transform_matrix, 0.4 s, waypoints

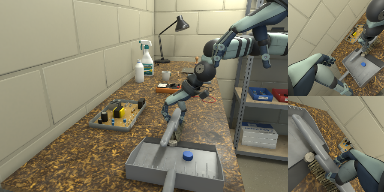R 627 81 64, -3 3 -100, 100 4 -2, 30, tips 14 15 104, 17 58 106, 3 57 105, -11 56 102. L 469 262 311, 1 0 -100, -100 0 -1, 81, tips 13 10 103, 18 -89 104, 3 -89 105, -11 -90 102. Camera 555 720 394, 26 -90 -35, -96 -27 -2
right matrix: -0.040 0.999 -0.025 0.627 0.999 0.040 0.030 0.081 0.031 -0.024 -0.999 0.064; gripper: 0.030; thumb: 0.014 0.015 0.104; index: 0.017 0.058 0.106; middle: 0.003 0.057 0.105; ring: -0.011 0.056 0.102
left matrix: 0.000 -1.000 0.009 0.469 -1.000 0.000 -0.004 0.262 0.004 -0.009 -1.000 0.311; gripper: 0.081; thumb: 0.013 0.010 0.103; index: 0.018 -0.089 0.104; middle: 0.003 -0.089 0.105; ring: -0.011 -0.090 0.102

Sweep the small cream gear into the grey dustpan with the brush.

right matrix: -0.080 0.997 -0.009 0.629 0.997 0.080 0.007 0.121 0.008 -0.009 -1.000 0.069; gripper: 0.015; thumb: 0.016 0.056 0.086; index: 0.017 0.031 0.094; middle: 0.003 0.047 0.100; ring: -0.011 0.049 0.100
left matrix: 0.000 -1.000 0.009 0.469 -1.000 0.000 -0.004 0.262 0.004 -0.009 -1.000 0.312
